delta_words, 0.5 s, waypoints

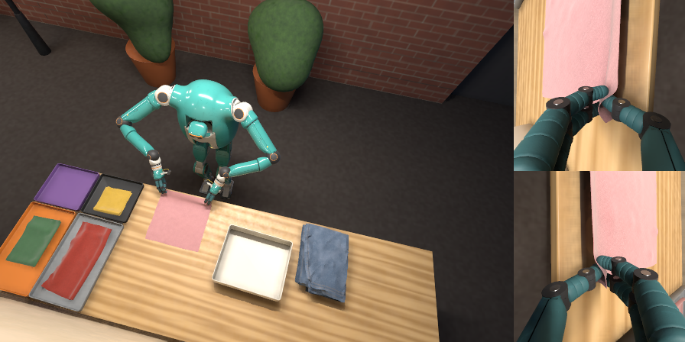R -498 1642 746, 22 70 -68, -13 -67 -73, 0, tips 0 -2 145, 12 4 146, -12 3 147. L -221 1640 674, -48 70 -54, 17 67 72, 0, tips 0 11 143, 12 3 144, -12 3 145. Base. Camera 2483, 5 87 48, 100 -5 0

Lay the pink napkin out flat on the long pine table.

R right 6 down 11 away 18 tipaway 0t500525483i500480489m500478487 L right 4 down 12 away 19 tipaway 0t500481490i500513492m500515491 B500500500
